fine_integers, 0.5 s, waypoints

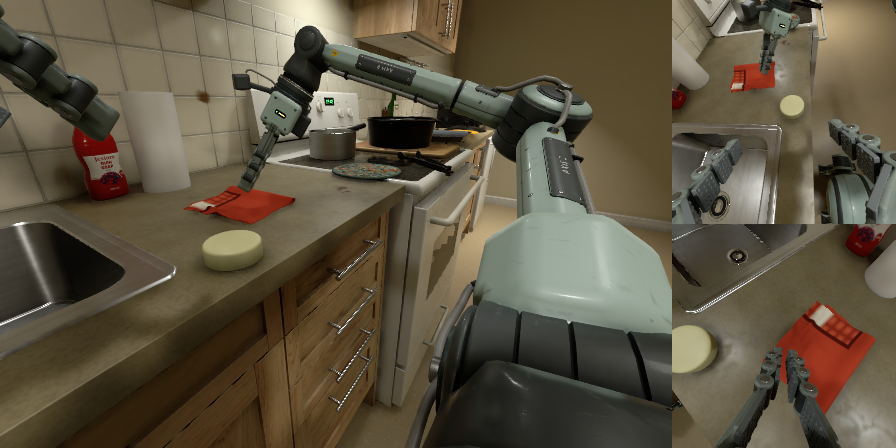R 540 -429 986, 42 31 -85, 59 -80 0, 8. L 428 -153 1102, 17 -68 -71, -97 -24 0, 116. Camera 119 -78 1119, 50 -77 -39, -84 -55 0
53959,-42876,98576,-27220,-8966,-7765,795,42810,-15338,110166,19970,-15688,8212,11598

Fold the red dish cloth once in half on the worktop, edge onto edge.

56743,-48749,99040,-28813,-3855,-9425,2030,42818,-15334,110165,19976,-15689,8215,11600
